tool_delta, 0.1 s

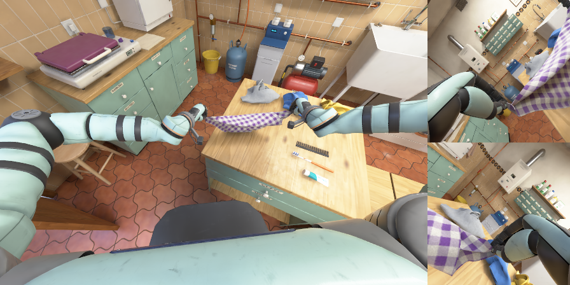R 337 447 439, 4 91 42, 8 -42 90, 0, tips 11 41 102, 16 46 105, 3 46 105. L -37 446 407, 21 87 45, -36 50 -79, 0, tips 14 -42 102, 16 -46 105, 4 -37 101. Base. Head -6 54. Camera 1425, 0 85 53, 100 -1 0

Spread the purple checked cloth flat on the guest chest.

R499476510500500500500t505516491i501486494m502492496 L509522507500500500500t502485492i500517492m500501499 B500500500
